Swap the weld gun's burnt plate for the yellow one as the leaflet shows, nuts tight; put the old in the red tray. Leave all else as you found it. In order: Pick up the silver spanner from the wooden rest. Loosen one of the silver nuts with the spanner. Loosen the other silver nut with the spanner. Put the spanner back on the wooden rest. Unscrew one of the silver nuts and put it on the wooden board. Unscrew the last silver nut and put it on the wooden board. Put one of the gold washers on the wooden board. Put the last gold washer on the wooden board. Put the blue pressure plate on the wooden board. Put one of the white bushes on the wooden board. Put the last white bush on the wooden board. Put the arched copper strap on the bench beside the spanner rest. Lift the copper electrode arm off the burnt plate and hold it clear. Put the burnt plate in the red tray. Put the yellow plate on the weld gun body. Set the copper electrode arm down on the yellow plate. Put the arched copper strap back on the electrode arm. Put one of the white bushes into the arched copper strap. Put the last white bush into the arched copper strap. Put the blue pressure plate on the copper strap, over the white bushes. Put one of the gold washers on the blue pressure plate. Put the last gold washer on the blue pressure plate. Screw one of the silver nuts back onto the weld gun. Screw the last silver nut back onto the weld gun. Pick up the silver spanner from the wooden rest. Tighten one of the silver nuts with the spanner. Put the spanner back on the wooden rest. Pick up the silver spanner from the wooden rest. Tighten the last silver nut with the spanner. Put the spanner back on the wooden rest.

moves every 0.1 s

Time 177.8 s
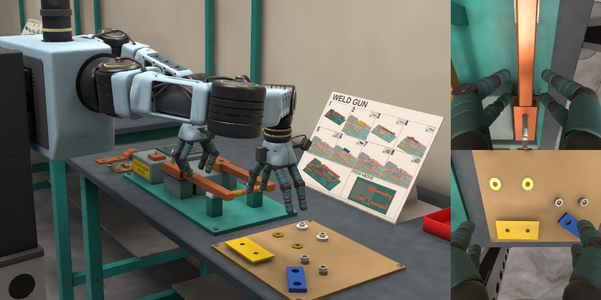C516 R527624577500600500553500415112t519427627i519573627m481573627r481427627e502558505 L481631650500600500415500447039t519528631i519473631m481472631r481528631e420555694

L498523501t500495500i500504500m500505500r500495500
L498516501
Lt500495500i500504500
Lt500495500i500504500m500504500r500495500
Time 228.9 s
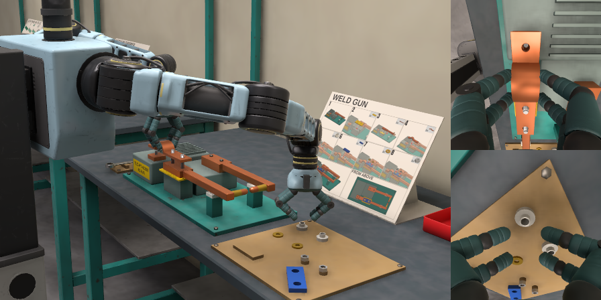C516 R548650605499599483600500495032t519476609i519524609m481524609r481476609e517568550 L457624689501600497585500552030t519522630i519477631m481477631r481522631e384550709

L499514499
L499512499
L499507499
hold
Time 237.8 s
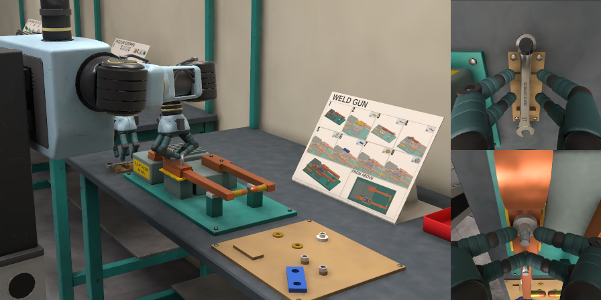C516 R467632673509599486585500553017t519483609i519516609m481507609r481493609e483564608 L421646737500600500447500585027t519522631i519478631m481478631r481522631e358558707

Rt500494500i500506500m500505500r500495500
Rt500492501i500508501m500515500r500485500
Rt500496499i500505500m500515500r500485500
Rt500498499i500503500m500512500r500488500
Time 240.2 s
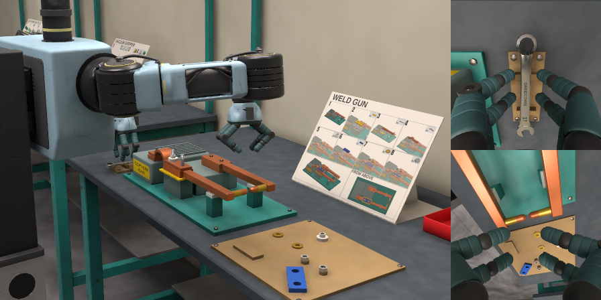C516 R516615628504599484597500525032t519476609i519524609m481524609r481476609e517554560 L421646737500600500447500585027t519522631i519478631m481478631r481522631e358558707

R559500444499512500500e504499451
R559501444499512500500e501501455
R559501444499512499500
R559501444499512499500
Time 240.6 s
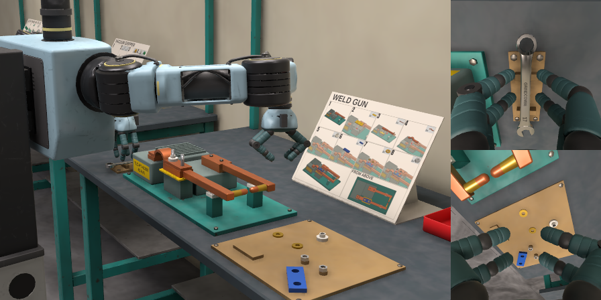C516 R535615610501599484599501511032t519476609i519524609m481524609r481476609e518554544 L421646737500600500447500585027t519522631i519478631m481478631r481522631e358558707

R557504445499512499500
R553518449499511500500
R546534456499509500500
R532553469499506499500
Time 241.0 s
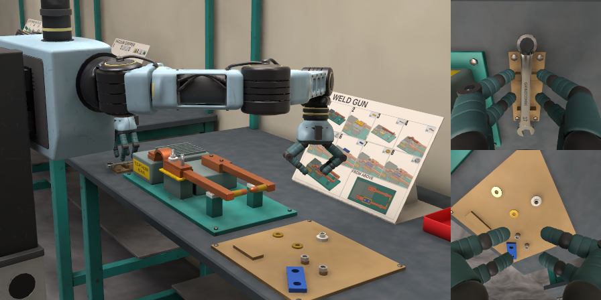C516 R553619593498599483600501498032t519476609i519524609m481524609r481476609e517556536 L421645737500600500447500585027t519522631i519478631m481478631r481522631e358558707

R518566481500504499500
R507568491
R501562496
R499549499
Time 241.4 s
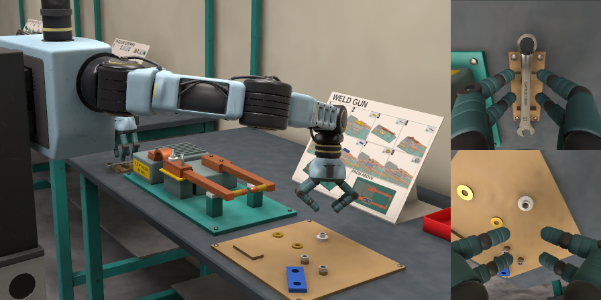C516 R558640589498598483600501495032t519476609i519524609m481524609r481476609e517564538 L421646737500600500447500585027t519522631i519478631m481478631r481522631e358558707

R498537499
R498522500
hold
hold
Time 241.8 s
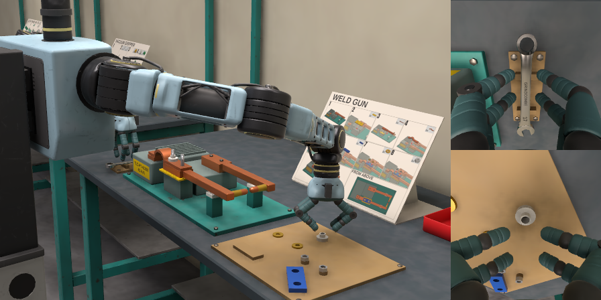C516 R558650589498599483600501495032t519476609i519524609m481524609r481476609e517568540 L421646737500600500447500585027t519522631i519478631m481478631r481522631e358558707

R499501499
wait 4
R499500500
hold
hold
hold
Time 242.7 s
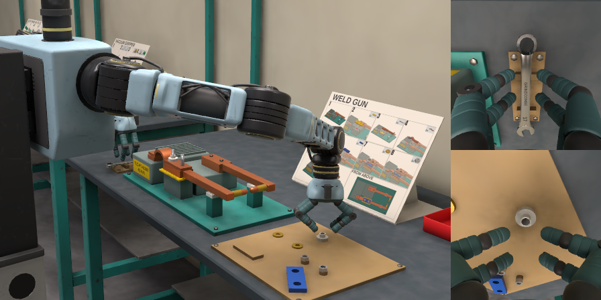C516 R558651589499599483600501495032t519476609i519524609m481524609r481476609e517568540 L421646737500600500447500585027t519522631i519478631m481478631r481522631e358558707

R499506500
R499513500e500503508
R499517500
R499515500500500499500t500505500i500495500m500495500r500505500
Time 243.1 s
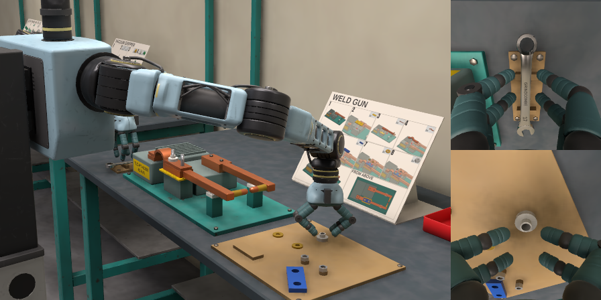C516 R557654589498599483600501495032t519476609i519524609m481524609r481476609e517569541 L421645737500600500447500585027t519522631i519478631m481478631r481522631e358558707

R499510499
Rm500495500
Rt500504500i500495500m500495500r500505500
R499500499t500504500i500495500m500495500r500505500
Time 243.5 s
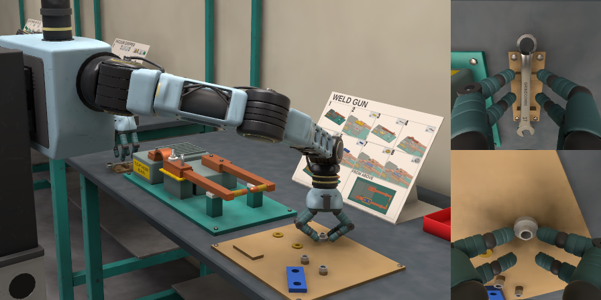C516 R557656589499599483600500495022t519481609i519519609m481518609r481481609e516570542 L421646737500600500447500585027t519522631i519478631m481478631r481522631e358558707

Rt500504500i500495500m500495500
Rt500499500i500501500m500495500r500505500
Rm500495500r500505500
Rm500495500
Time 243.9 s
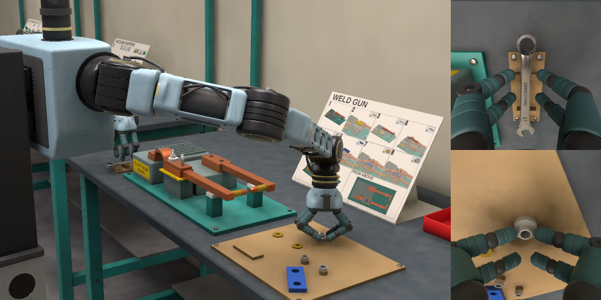C516 R557656589499599483600500495019t519482609i519517609m481513609r481487609e516570542 L421646737500600500447500585027t519522631i519478631m481478631r481522631e358558707

Rm500495500r500505500
Rm500495500r500505500
Rm500495500
Rm500496500r500505500
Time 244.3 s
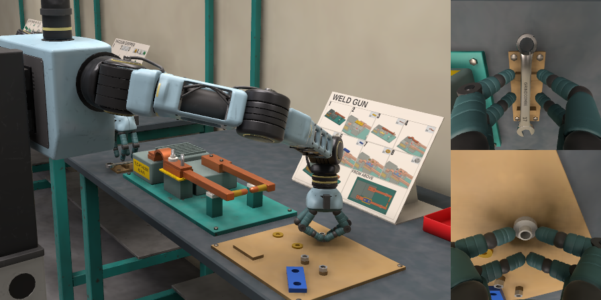C516 R557656589499599483600500495021t519481609i519518609m481507609r481492609e516570542 L421646737500600500447500585027t519522631i519478631m481478631r481522631e358558707

Rt500501500i500498499m500499499r500501499
R499499499t500503499i500496498m500498497r500503497
R499495499r500502497
R499488499i500496499m500497498r500503498
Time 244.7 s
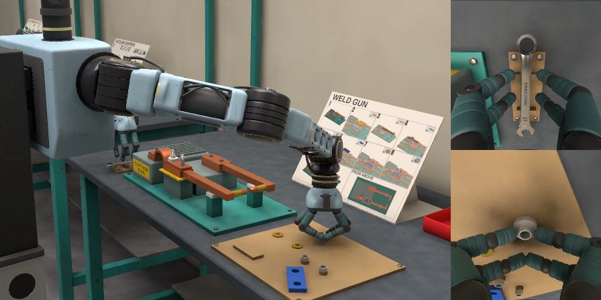C516 R557656589499599483600500495017t519483608i519516608m481506608r481493608e516570542 L421646737500600500447500585027t519522631i519478631m481478631r481522631e358558707

R500475499t500502499i500496499m500496498r500504498
R500460499t500503499i500495498
R500443499t500504498i500494497m500495497r500505497
R498430501m500494496
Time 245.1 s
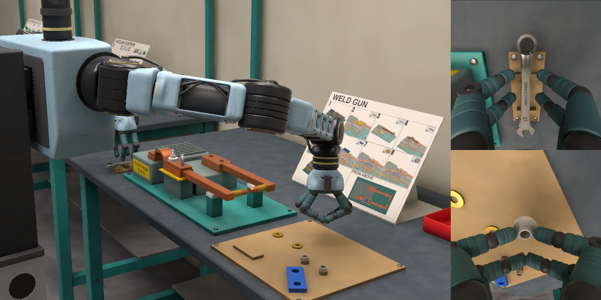C516 R557642589500599483600499495017t519483608i519516608m481506608r481494608e517565538 L421646737500600500447500585027t519522631i519478631m481478631r481522631e358558707

R491424507500498501500t500505498i500493496r500506496
R481426514499496501500t500505497i500492495m500493495r500507495
R466441527499493501500t500506497i500491495
R453459539499490501500i500490494m500492495r500508495e502483516
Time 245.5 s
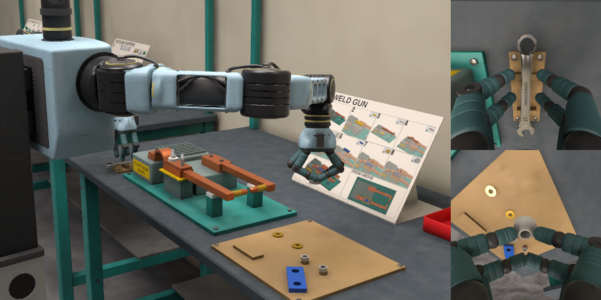C516 R551620595501599483600499500017t519483609i519516609m481505608r481494608e517557535 L421645737500600500447500585027t519522631i519478631m481478631r481522631e358558707

R443478548499488501500
R438490552499487501500
R436496553500486501500
R435499553500486501500
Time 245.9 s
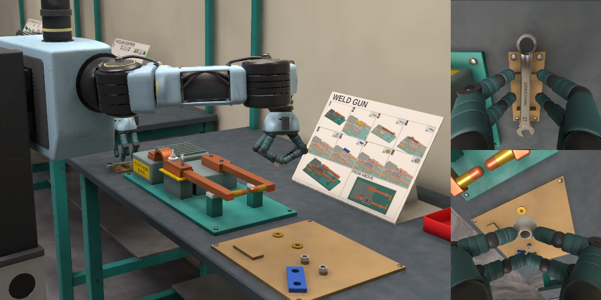C516 R531616612503598483599500515017t519483609i519516609m481505608r481494608e518554544 L421646737500600500447500585027t519522631i519478631m481478631r481522631e358558707

R435500553500486501500
R435500553500486500500
R435499553501486500500
R435499553501486501500
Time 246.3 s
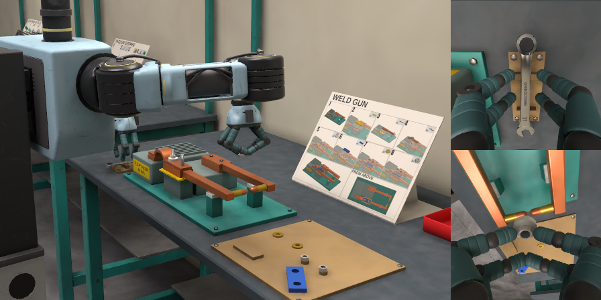C516 R511616630506598483595499531017t519483609i519516609m481505609r481494608e517554561 L421646737500600500447500585027t519522631i519478631m481478631r481522631e358558707

R435500553501486501500e481500559
R435500552501486501500e475498561
R436500552501486501500e469500561
R439501549501487501500
